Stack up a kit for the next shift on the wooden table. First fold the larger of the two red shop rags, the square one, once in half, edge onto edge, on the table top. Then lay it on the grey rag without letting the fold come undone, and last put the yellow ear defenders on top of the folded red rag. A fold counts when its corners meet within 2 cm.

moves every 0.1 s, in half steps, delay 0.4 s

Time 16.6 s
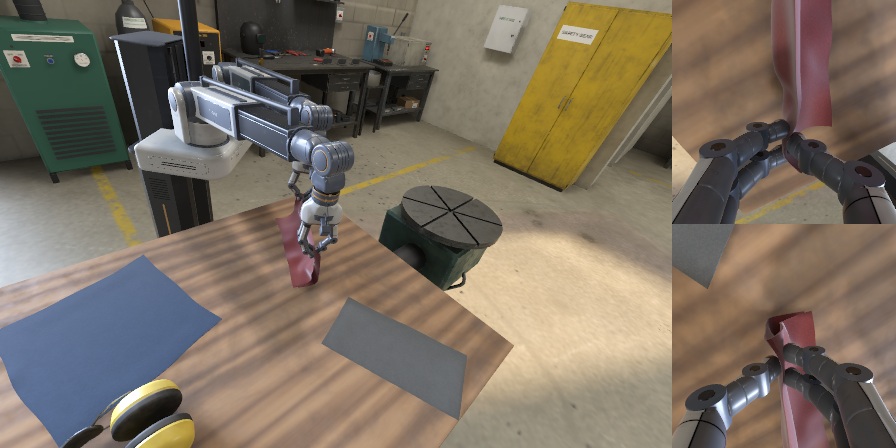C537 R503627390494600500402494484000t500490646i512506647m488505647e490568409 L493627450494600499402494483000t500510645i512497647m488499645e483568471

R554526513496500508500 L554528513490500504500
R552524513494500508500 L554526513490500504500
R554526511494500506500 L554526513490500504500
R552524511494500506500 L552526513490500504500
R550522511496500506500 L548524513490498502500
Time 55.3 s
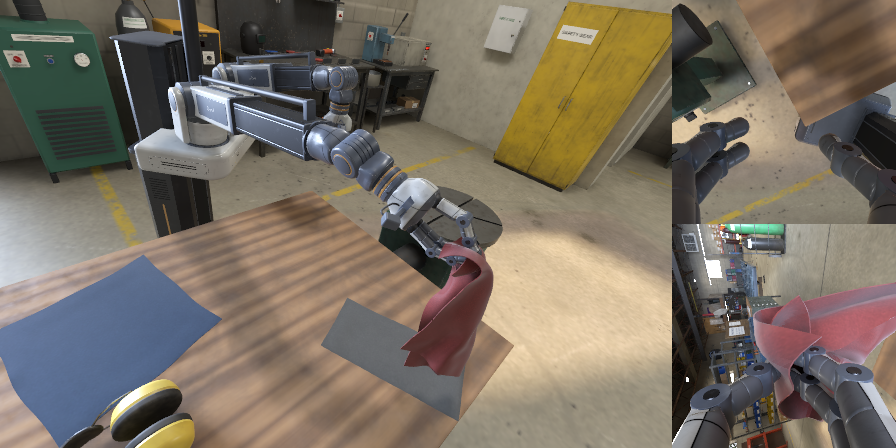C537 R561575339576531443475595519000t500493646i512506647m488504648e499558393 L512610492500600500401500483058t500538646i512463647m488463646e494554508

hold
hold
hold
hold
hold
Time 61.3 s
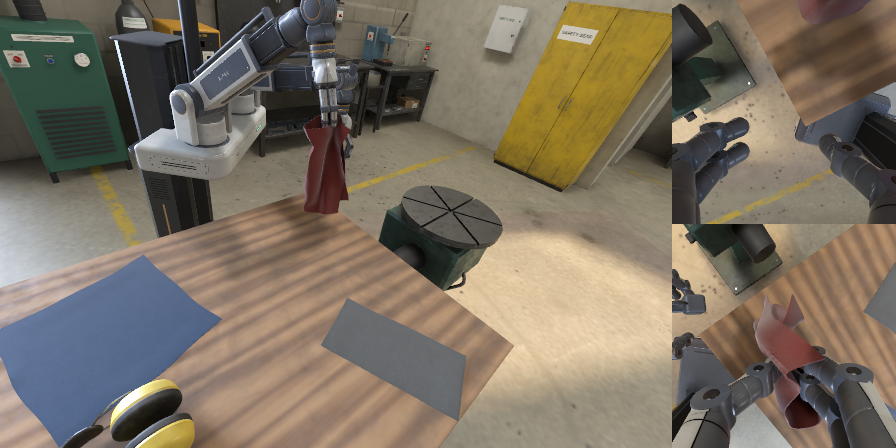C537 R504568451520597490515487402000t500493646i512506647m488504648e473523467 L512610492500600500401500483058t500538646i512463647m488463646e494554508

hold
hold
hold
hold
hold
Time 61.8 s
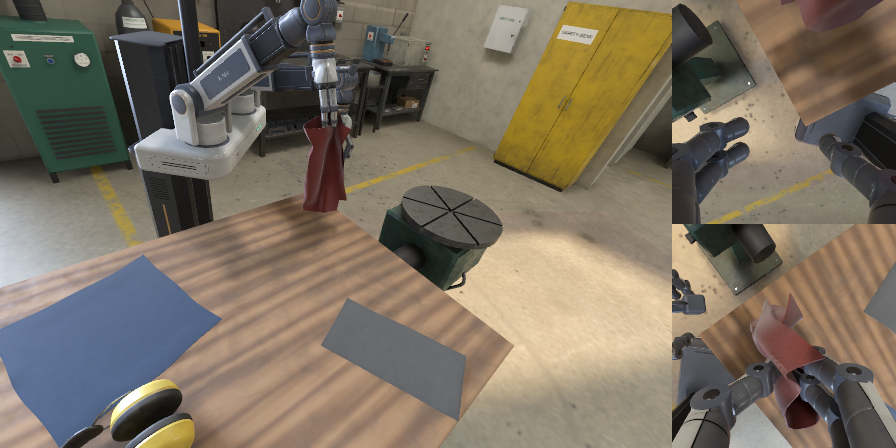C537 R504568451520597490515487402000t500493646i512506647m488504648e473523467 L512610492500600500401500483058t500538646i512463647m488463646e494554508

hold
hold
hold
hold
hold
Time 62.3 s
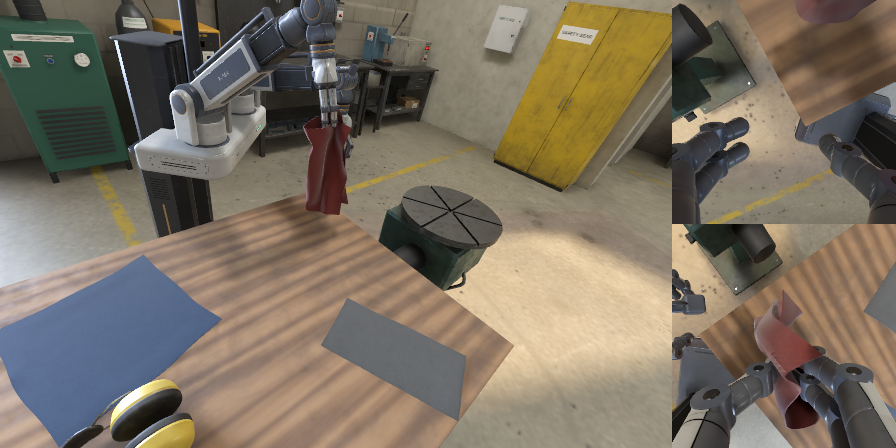C537 R504568451520597490515487402000t500493646i512506647m488504648e473523467 L512610492500600500401500483058t500538646i512463647m488463646e494554508

hold
hold
hold
hold
hold
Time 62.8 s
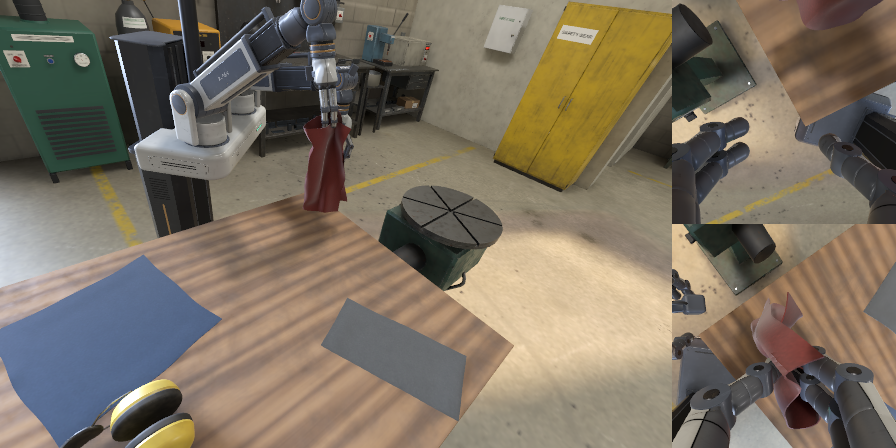C537 R504568451520597490515487402000t500493646i512506647m488504648e473523467 L512610492500600500401500483058t500538646i512463647m488463646e494554508

hold
hold
hold
hold
hold
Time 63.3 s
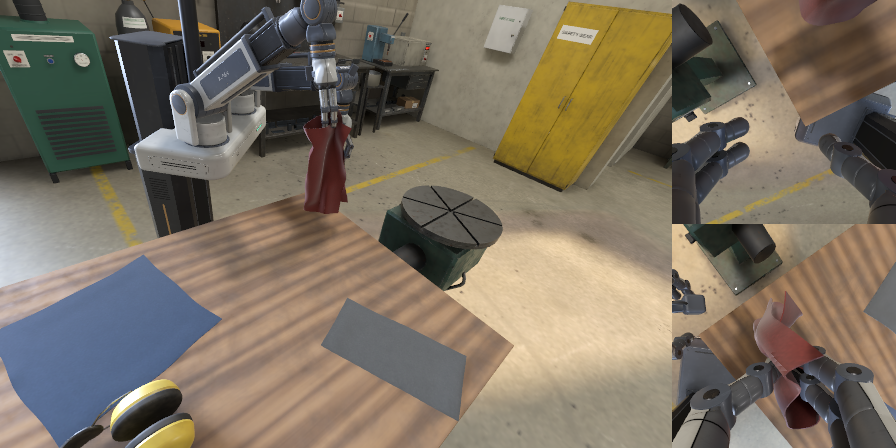C537 R504568451520597490515487402000t500493646i512506647m488504648e473523467 L512610492500600500401500483058t500538646i512463647m488463646e494554508

hold
hold
hold
hold
hold
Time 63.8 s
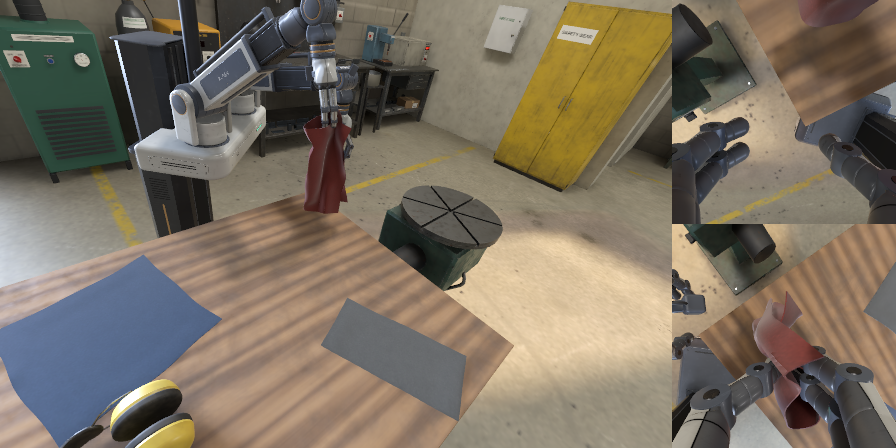C537 R504568451520597490515487402000t500493646i512506647m488504648e473523467 L512610492500600500401500483058t500538646i512463647m488463646e494554508

hold
hold
hold
R503500458500500502500
R507502416500500504500
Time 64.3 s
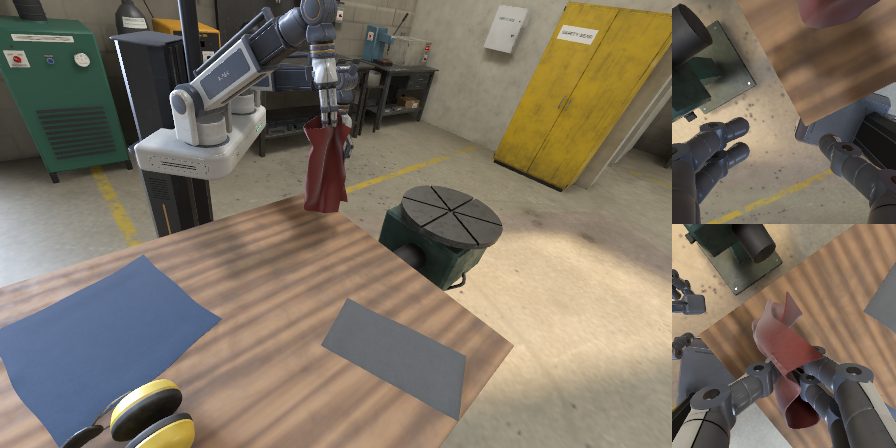C537 R504568451520597490515487402000t500493646i512506647m488504648e473523467 L512610492500600500401500483058t500538646i512463647m488463646e494554508

R510502390502500506500
R508502390502500506500
R508500392500500506500
R508500392500500506500
R510502394500500506500
R508502394500502506500
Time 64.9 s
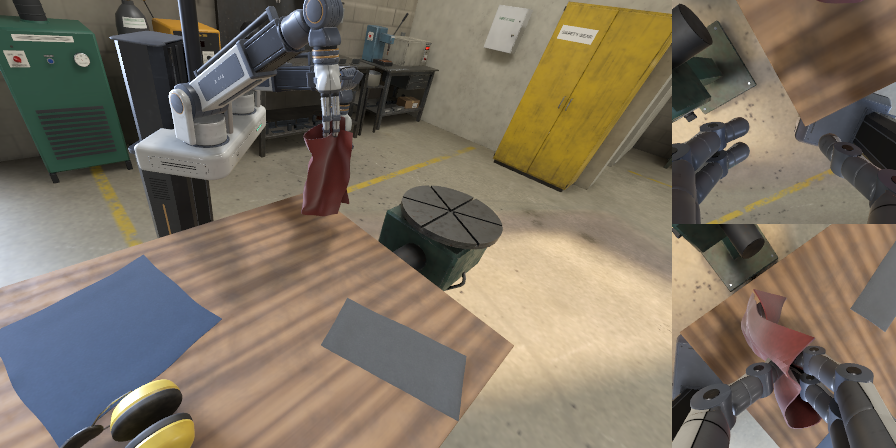C537 R505569434517598491515489402000t500493646i512506647m488504648e476522455 L512610492500600500401500483058t500538646i512463647m488463646e494554508

R508502394498502506500
R508500392500500506500
R510500392500500506500
R509500396500500506500
R507508414500500506500
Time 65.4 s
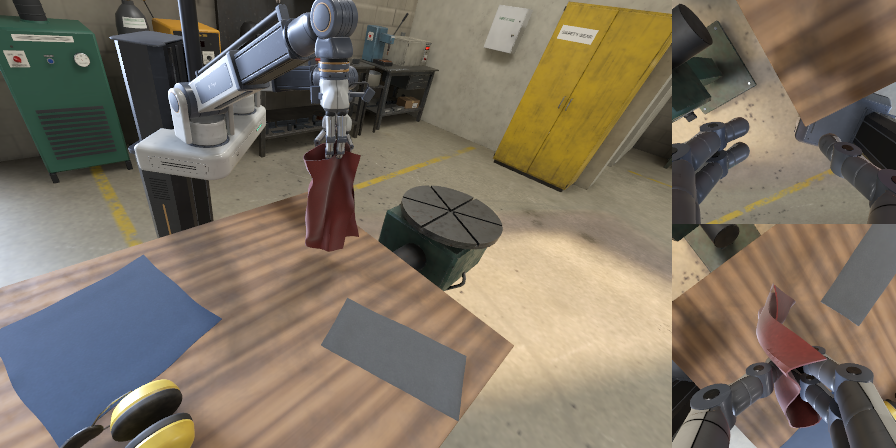C537 R507570406512599493515491402000t500493646i512506647m488504648e483521429 L512610492500600500401500483058t500538646i512463647m488463646e494554508

R503516438502500506500
R500528476502500506500
R496538510504500506500
R494546532504500506500
R493550538506500506500
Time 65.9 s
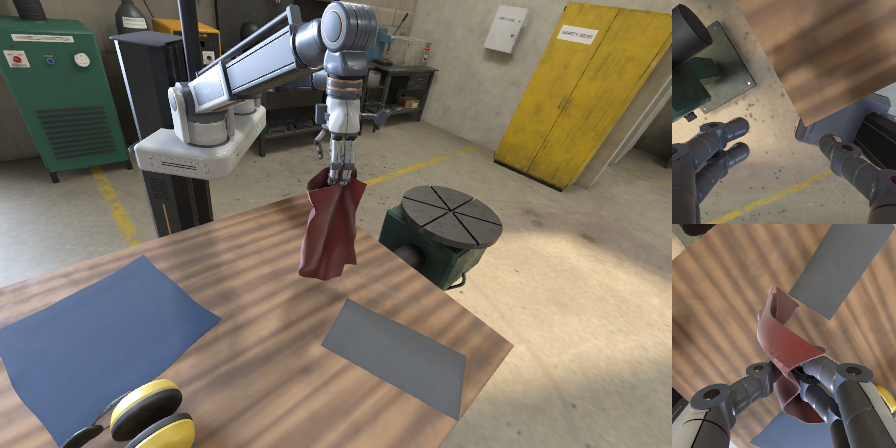C537 R509572383507600494516493401000t500493646i512506647m488504648e490520404 L512610492500600500401500483058t500538646i512463647m488463646e494554508

R493550542
R493550546504500502500
R491548552
R491550556502500502500
R491550556
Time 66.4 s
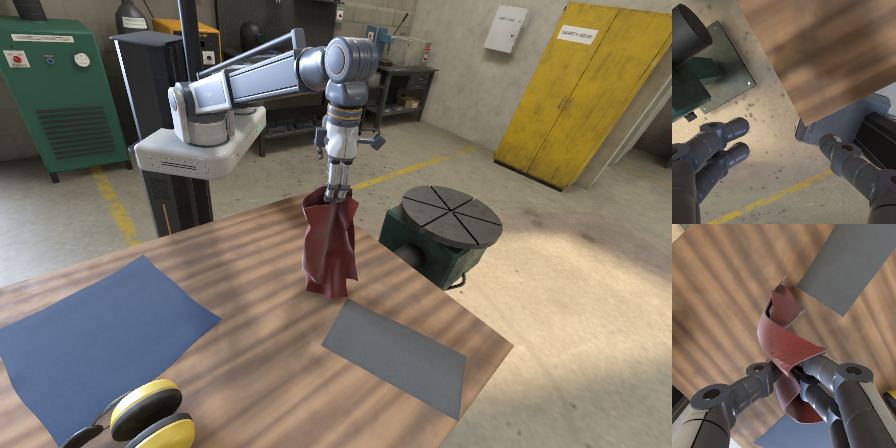C537 R509583383501600498516498401000t500493646i512506647m488504648e493529403 L512610492500600500401500483058t500538646i512463647m488463646e494554508

R491550556
R489552558
R489552558
R489550556
R491550556
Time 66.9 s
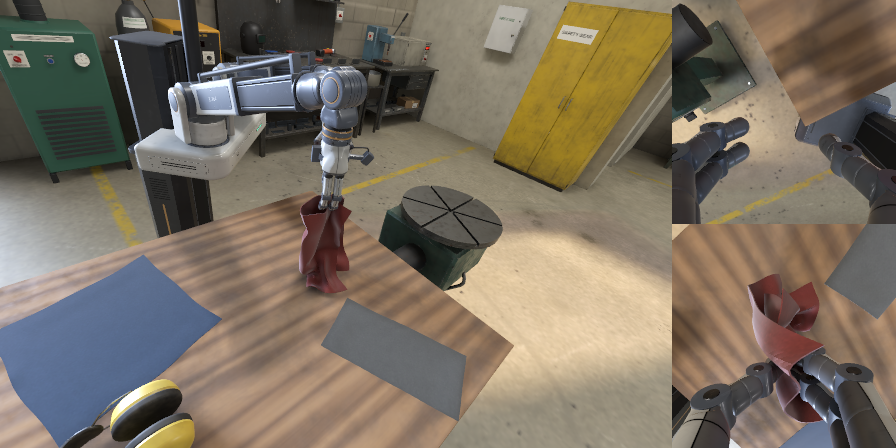C537 R507597397500600500516500401000t500493646i512506647m488504648e491541414 L512610492500600500401500483058t500538646i512463647m488463646e494554508

R491548556
R491548556
R489544554
R489544554
R491540554
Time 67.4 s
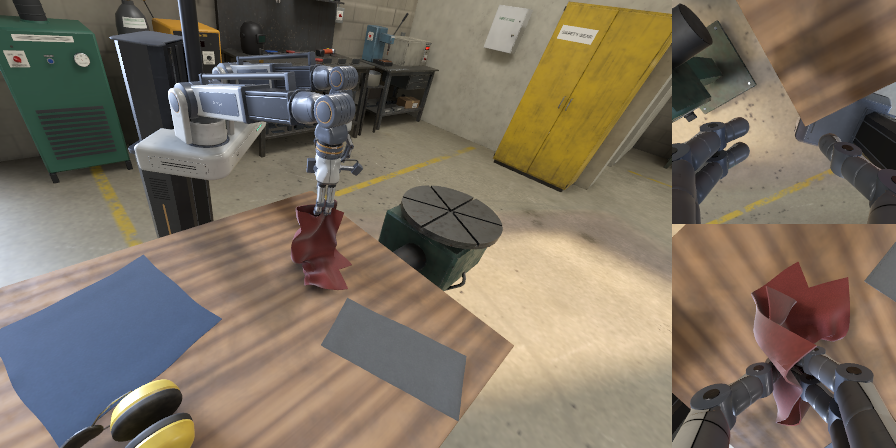C537 R504611411499600500516500401000t500493646i512506647m488504648e487553427 L512610492500600500401500483058t500538646i512463647m488463646e494554508

R491540554
R491540552
R489542552
R491542554
R491542554
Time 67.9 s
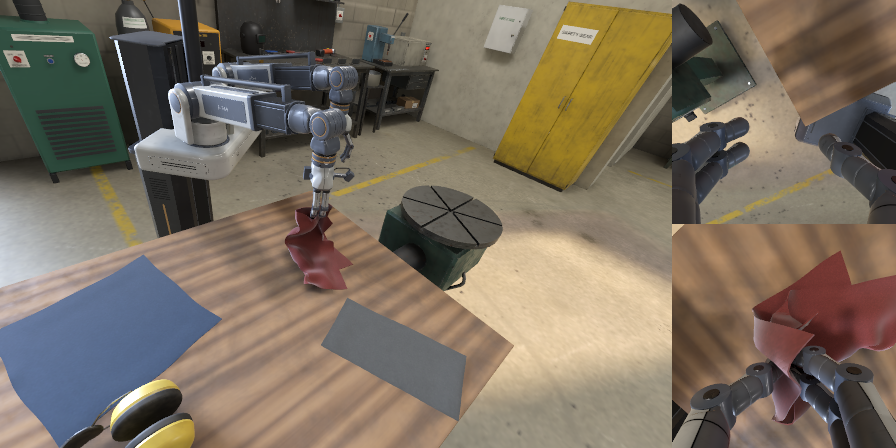C537 R502623425499600500516500401000t500493646i512506647m488504648e484564439 L512610492500600500401500483058t500538646i512463647m488463646e494554508

R491540554
R489540552
R491540552
R491538550
R494524534
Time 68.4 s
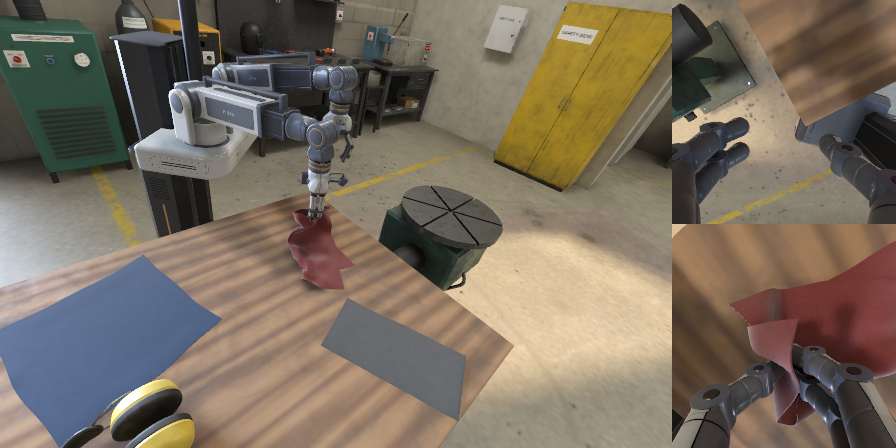C537 R501633437499600500516500401000t500493646i512506647m488504648e480573451 L512610492500600500401500483058t500538646i512463647m488463646e494554508

hold
hold
hold
hold
R498498502t500513494i500491496m500489495
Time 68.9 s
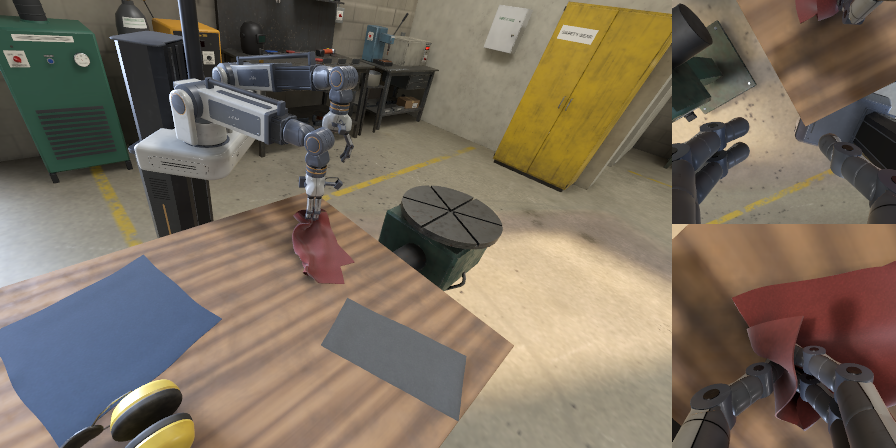C537 R499643449499600500516500401000t500493646i512506647m488504648e477581461 L512610492500600500401500483058t500538646i512463647m488463646e494554508

R498498504t500504496i500499497m500498497
R498496504t500488499i500513499m500514499
R500496504t500478500i500520500m500525499
R500496504t500475500i500524500m500526499
Rt500483500i500516500m500518500
R498496504t500493500i500508500m500508500
R498496504
R498494504
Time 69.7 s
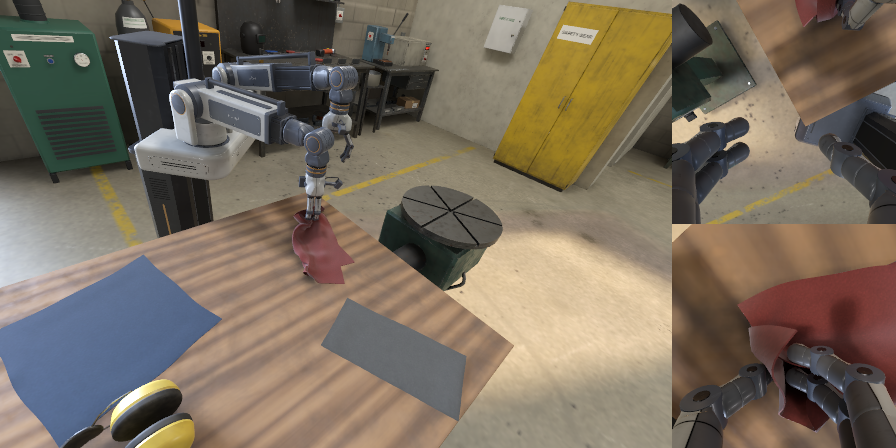C537 R499643449499600500516500401004t500489645i512511646m488509647e477581462 L512610492500600500401500483058t500538646i512463647m488463646e494554508

R498490504
R500482504
R500472506
R498462506
R498454504
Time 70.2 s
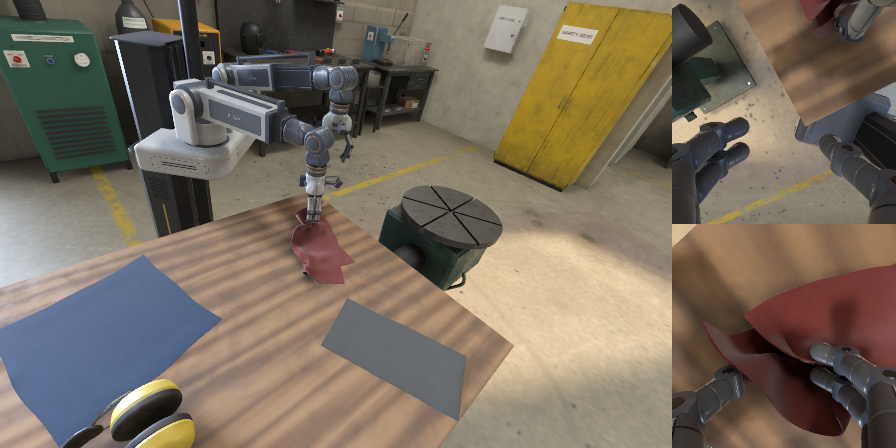C537 R499642450499600500516500401045t500468646i512530647m488530647e477581462 L512610492500600500401500483058t500538646i512463647m488463646e494554508

R500452500500496500500
R502456494500492500500
R502466482500486500500
R504474470500478500500
R505484458500470500500
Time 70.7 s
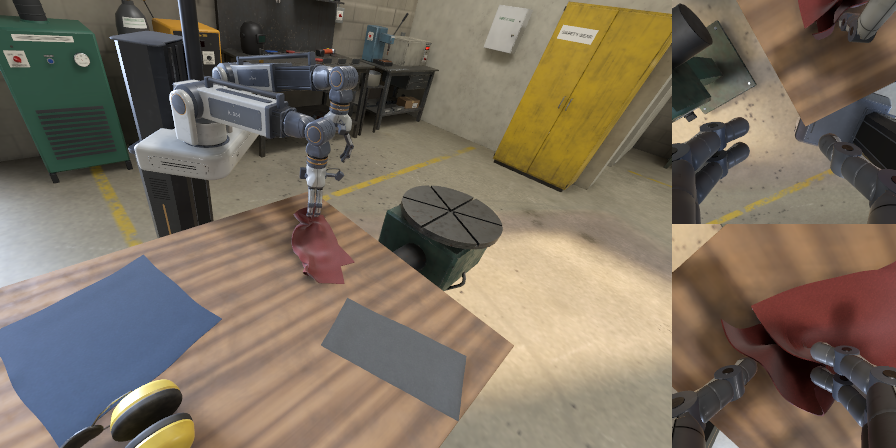C537 R499635450500600500516500401045t500468646i512530647m488530647e477575463 L512610492500600500401500483058t500538646i512463647m488463646e494554508

R509492450500464500500
R509496446500462500500
R509498446500460500500
R507496446498460500500
R507496446498460500500
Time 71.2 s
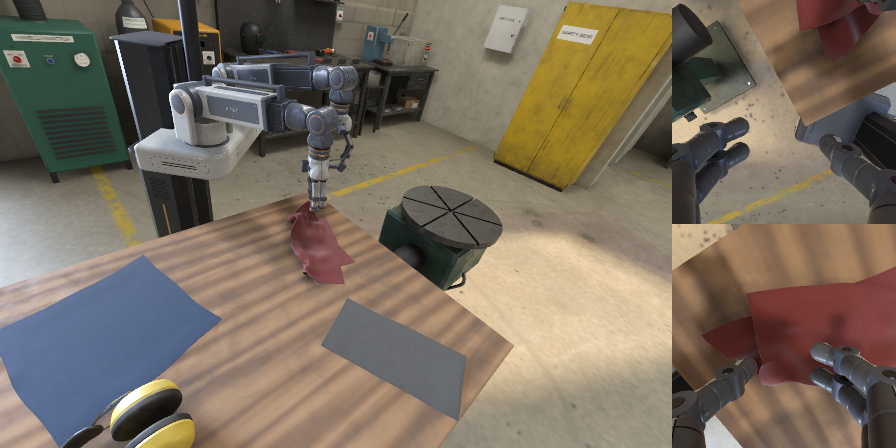C537 R500628445500600500531500405045t500468646i512530647m488530647e479569458 L512610492500600500401500483058t500538646i512463647m488463646e494554508

R509496446500462500500
R509496446500462500500
R509496446498462500500
R507496446498460500500
R507496446500460500500
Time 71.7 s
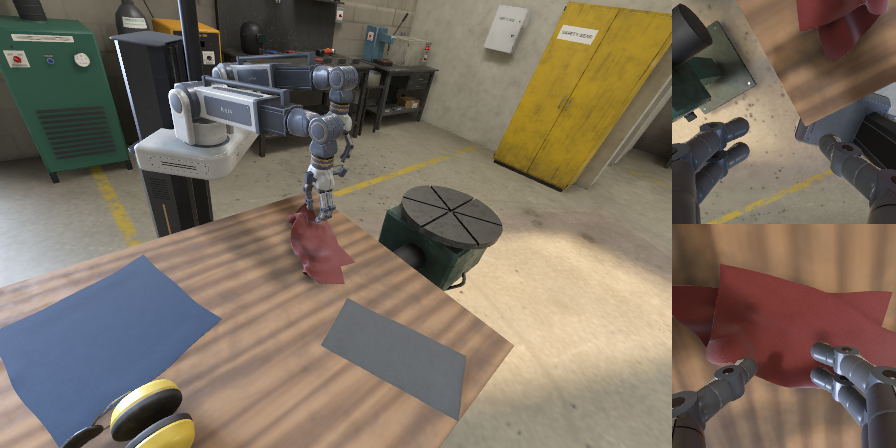C537 R502628431500600500561500421045t500468646i512530647m488530647e483569446 L512610492500600500401500483058t500538646i512463647m488463646e494554508

R507496446500460500500
R509496446498462500500
R509496446498462500500
R509496446500462500500
R507496448500460498500
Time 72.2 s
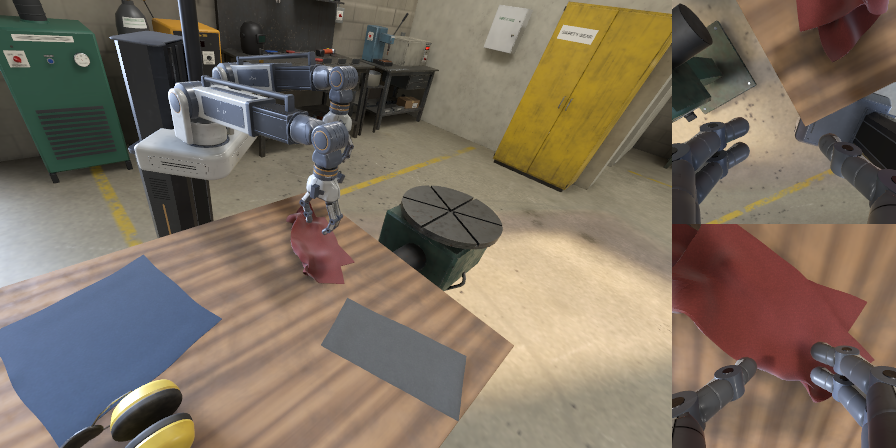C537 R504627416499600500584501446045t500468646i512530647m488530647e486568433 L512610492500600500401500483058t500538646i512463647m488463646e494554508

R507494448500460498500
R507494448498460500500
R509496446498462500500
R509496450498464500500
R506496468500476500500
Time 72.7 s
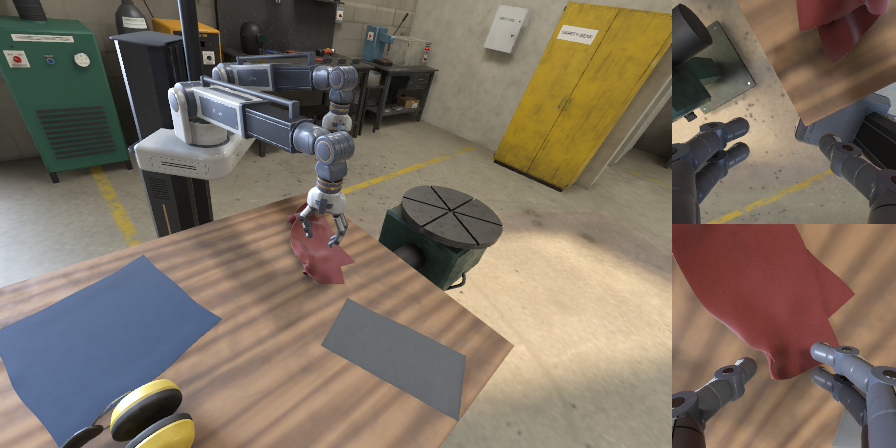C537 R507627402500600501598501478045t500468646i512530647m488530647e490568420 L512610492500600500401500483058t500538646i512463647m488463646e494554508

hold
hold
R498496502
hold
R500498502t500503499i500498499m500498499 L498504490500486500500t500492500i500509500m500508500
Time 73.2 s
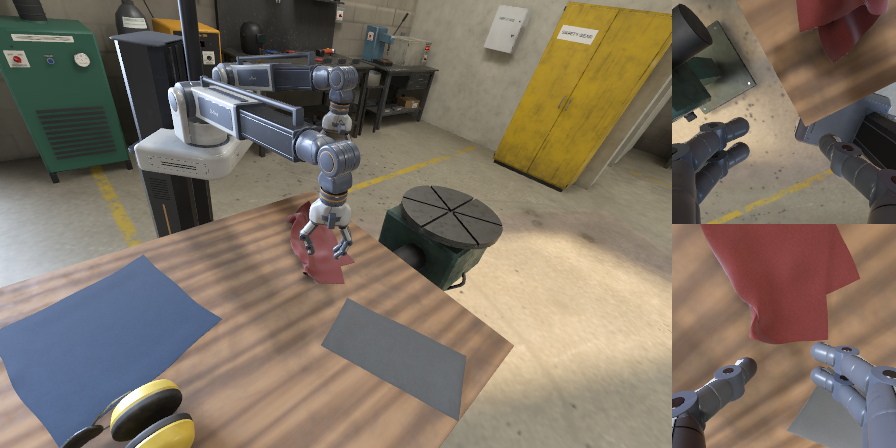C537 R509627390500600500600500509045t500468646i512530647m488530647e493567408 L512610492500600500401500483058t500538646i512463647m488463646e494554508

R506502506t500512497i500491498m500491498 L498518472500458500500t500497500i500503500m500502500
R510506508t500504499i500498499m500498499 L499530454500438500500t500487498i500510499m500509499
R512508508500500498500t500512497i500491498m500491498 L499534448500430500500t500495500i500505500m500505500
R510508508t500497501i500501501m500501501 L497532448500430500500t500495500i500505500
R510508508 L497534450500428500500t500500501i500501500m500501500
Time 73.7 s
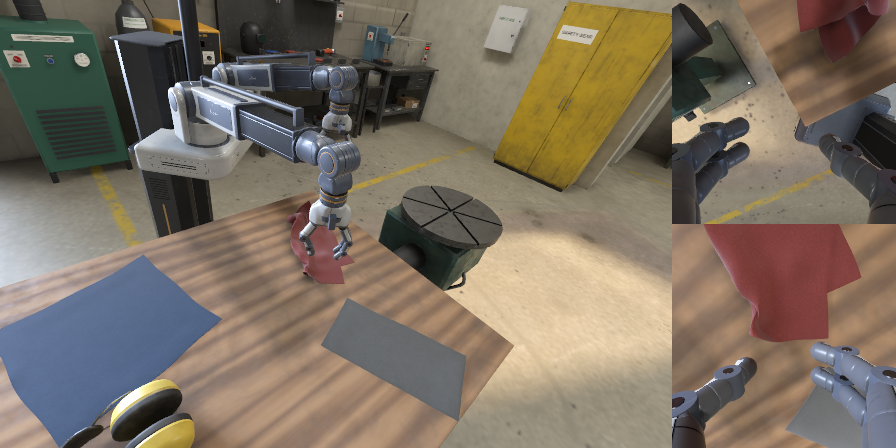C537 R509627389500600500600500509044t500469646i512530647m488530647e493567408 L512610491500600500402500481056t500537646i512464647m488464646e494554508

R510508508500498500500t500494502 L499534450500428500500t500489497i500508498m500508498
R510508508 L497534448502430500500t500499500i500501500m500502500
R510506510 L497532448502430500500t500494499i500505500m500504500
R510506508500500498500 L497532450500430498500t500505501i500498501m500498501
R512506508 L499532450500428498500m500499501
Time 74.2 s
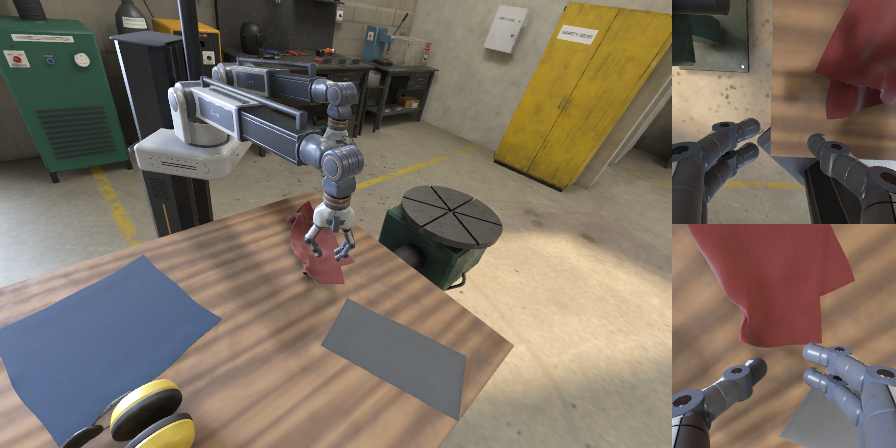C537 R512630391500600500600500509032t500476644i512525646m488525646e495569409 L512619478500600501429500430039t500528645i512472647m488471646e495561496

R510508508 L499532450500428498500t500504501
R510508508 L497534448500428500500i500498500
R510508508500498498500 L497532450500430498500
R508504508 L497526460500444500500
L498512480500470500500
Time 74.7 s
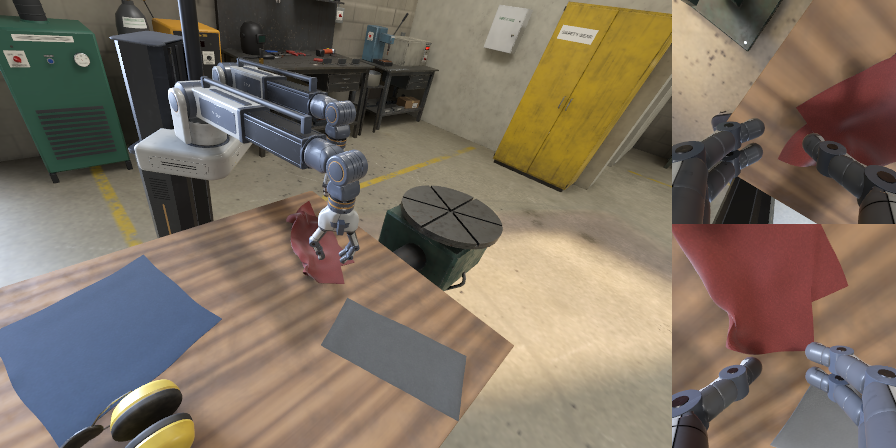C537 R515632392501600500600499510036t500473645i512526646m488526646e497572410 L512627466500600501477501403032t500524645i512476646m488475646e496568483

hold
hold
hold
hold
hold
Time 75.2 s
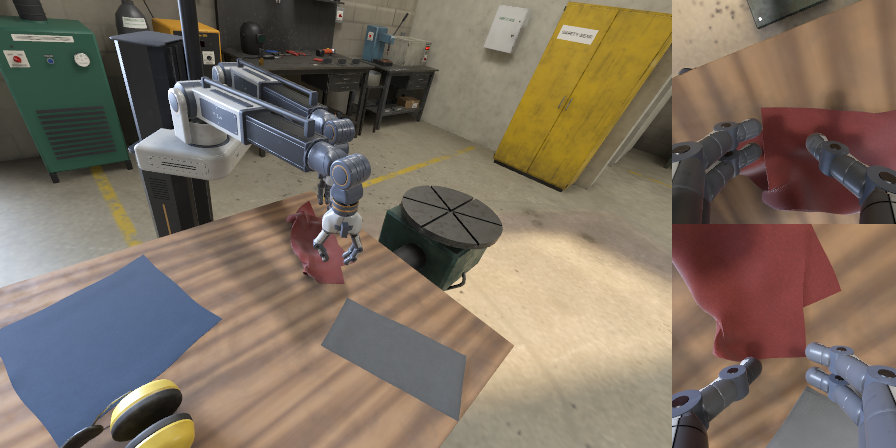C537 R517635393502600501599498511036t500473645i512526646m488526646e499574411 L512635454499600502533502405037t500527645i512473647m488473647e497575473

L500496504
hold
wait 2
R494524500 L498524498
R490550500 L496548494
R490558500 L496558494
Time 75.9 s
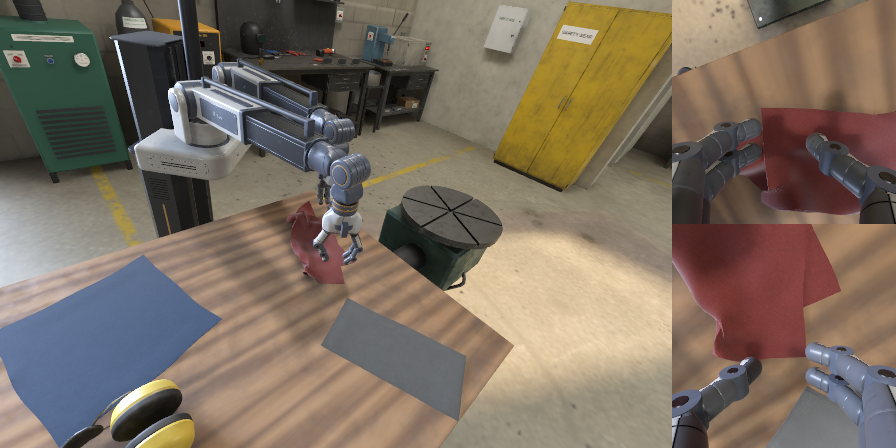C537 R517635393502600501599498511036t500473645i512526646m488526646e499574411 L512635454499600502533502406037t500527645i512473647m488473647e497575473

R494546500 L498548498
R496532502 L498534502
R498522502 L498522502
R498514502 L498516502
R498514502 L498514502
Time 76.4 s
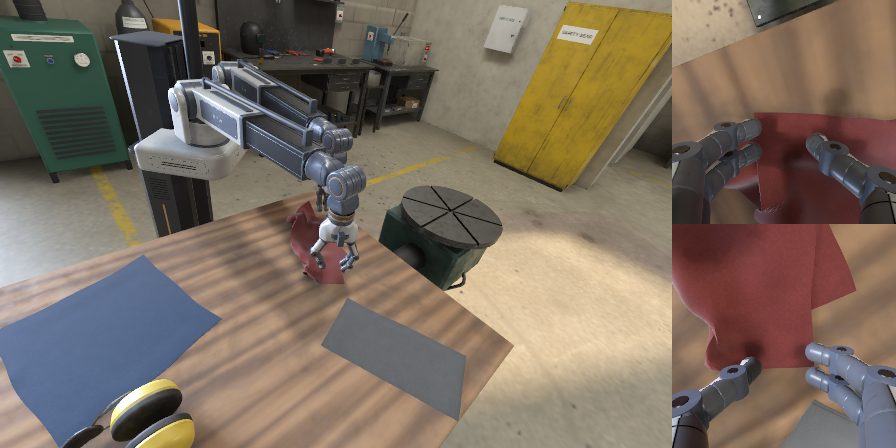C537 R516643393502600501599498511036t500473645i512526646m488526646e498580411 L511643453499600502533502406037t500527645i512473647m488473647e497581472

L498514504
hold
hold
Rt500498501
Rt500503500i500496500m500496500 L498510502t500496500i500504500m500505500
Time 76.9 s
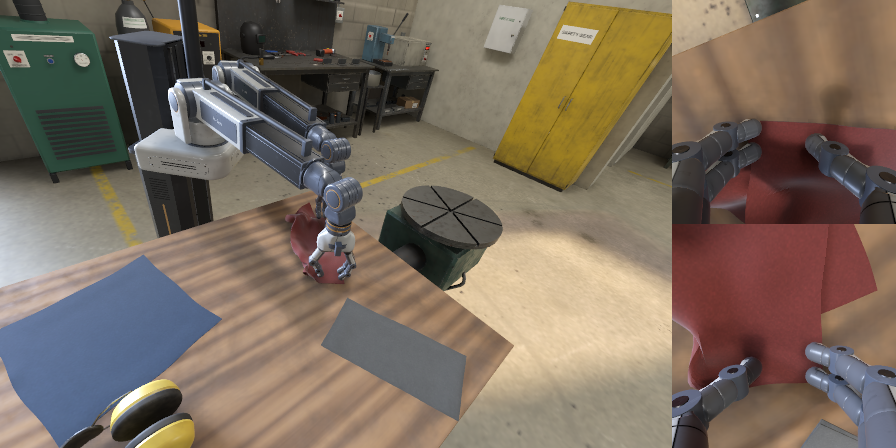C537 R516649393502600500599498511036t500473645i512526646m488526646e498586411 L511648453499600501533501406036t500527645i512473646m488473647e496586472

L498506502
Rt500504500i500496500m500496500 L498504502i500504500
Ri500496500m500496500 Lt500496500i500504500m500504500
Rt500503501i500496501m500496501 Li500504500m500504500
Rt500503501i500496500m500496500 Li500504500m500505500
Rt500503501i500495500m500495500 Lt500501500i500504500
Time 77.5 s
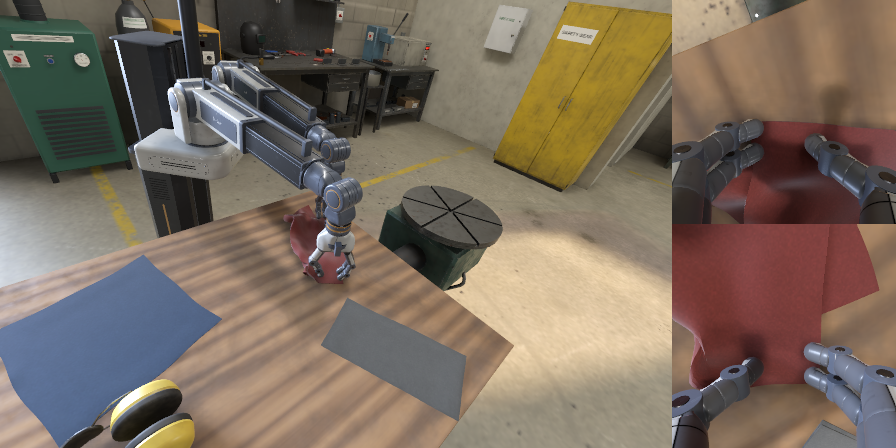C537 R516649393501600500599499511032t500475645i512524646m488524646e498586411 L511648453499600501533501406032t500525645i512476646m488476646e496586472

Rt500504500i500495500m500495500 Li500504500m500505500
Rt500505500i500495500m500495500 Li500504500m500505500
Ri500495500m500495500 Li500504501m500505500
Rt500502500i500494500m500494500 Lt500501501i500504501m500506500
Rt500499500i500494500m500495500 Li500505500
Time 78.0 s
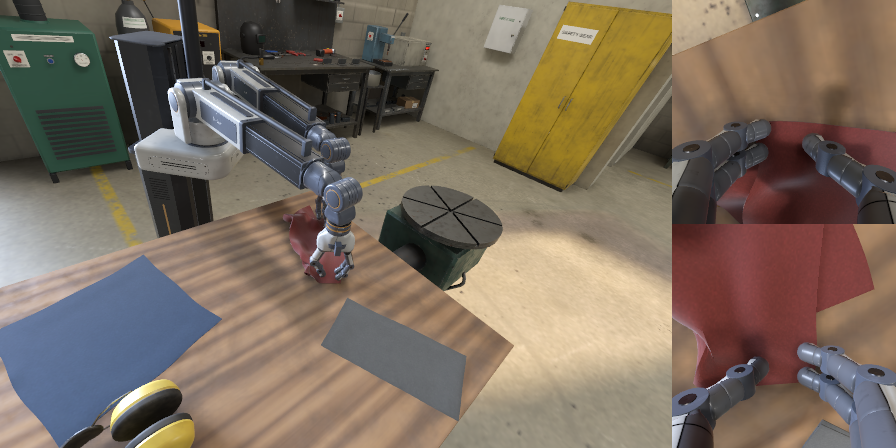C537 R516649393502600500599498511023t500479645i512519647m488519647e498586411 L511648453499600501533501405027t500524645i512481646m488479647e496586472

Ri500494500m500495500 Li500506499m500506499
Ri500493499m500494500 Li500506500m500507500
Ri500498499m500494500 Li500506500m500507499
Rm500494500 Li500505500m500507499
Rm500494499 Li500506500m500501499
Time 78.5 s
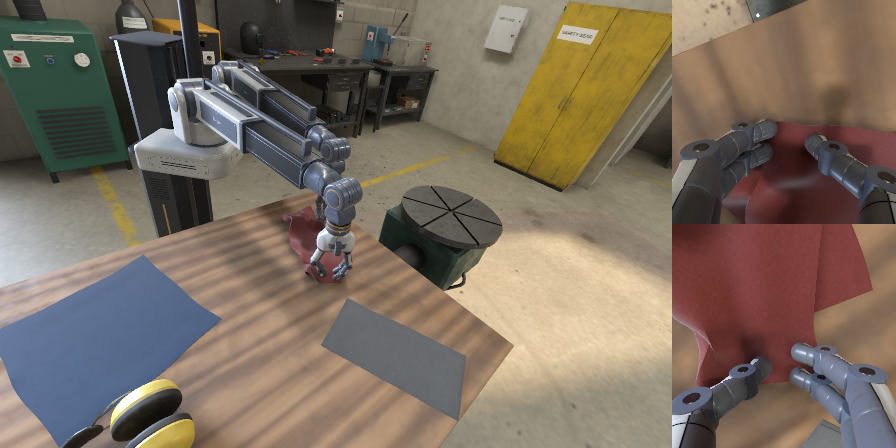C537 R516649393502600500599498511015t500481645i512514647m488511647e498586411 L511648453499600501533502406025t500527646i512487647m488483647e496586472

Rt500503499i500497499m500496498 Li500506499
R500502500t500514495i500489496m500489495 L500502500i500506500
R500492500500500502500t500523490i500482492m500483491 L500494502500500500500t500495499i500503498m500504499
R500480502t500525488i500481491m500482490 L500486502t500485495i500510495m500512496
R498470504498500502500i500486493m500485492 L498480504498500498500t500475490i500516490m500520492
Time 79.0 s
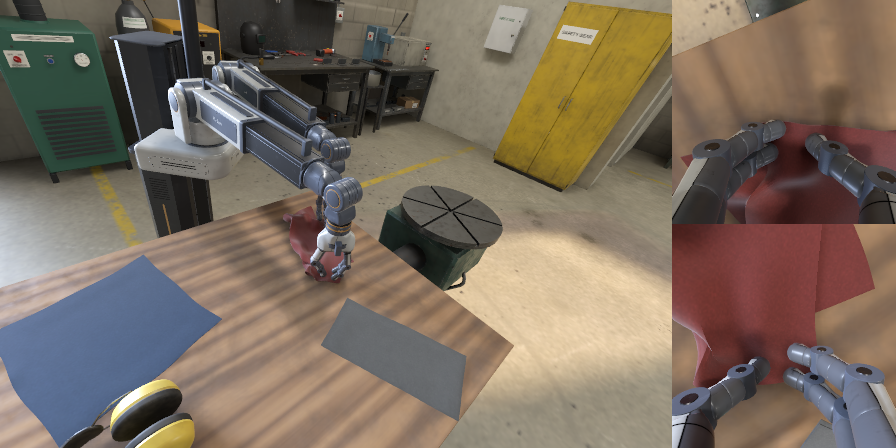C537 R516649393502600500599498511012t500480645i512511646m488506647e498586411 L511648453499600501533501405019t500527646i512493647m488488647e496586472

R496468504t500515492 L496474502t500474489i500518490m500520491
R496468502t500495505i500504505m500503504 L494472502i500514493m500515493
R496478500i500505505m500507503 L496478500t500505505i500495504m500495505
Rt500497504 Lt500505505i500491504m500493505
Rt500501502
